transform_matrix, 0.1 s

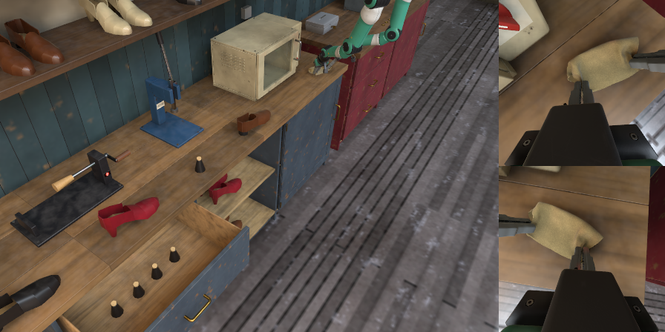R 349 -153 917, 55 7 -83, 9 -100 -3, 3. L 384 -35 916, 43 -35 -83, -60 -80 3, 4. Base. Camera -659 2115 2139, 45 -61 -65, -81 -59 0
right matrix: 0.832 0.091 0.547 0.349 0.062 -0.996 0.071 -0.153 0.551 -0.025 -0.834 0.917; gripper: 0.003
left matrix: 0.674 -0.600 0.431 0.384 -0.487 -0.800 -0.351 -0.035 0.556 0.026 -0.831 0.916; gripper: 0.004
base: 0.000 0.000 0.000

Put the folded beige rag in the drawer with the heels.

right matrix: 0.836 0.091 0.541 0.347 0.062 -0.995 0.072 -0.152 0.545 -0.027 -0.838 0.913; gripper: 0.000
left matrix: 0.678 -0.601 0.424 0.381 -0.492 -0.799 -0.345 -0.034 0.546 0.024 -0.837 0.913; gripper: 0.005
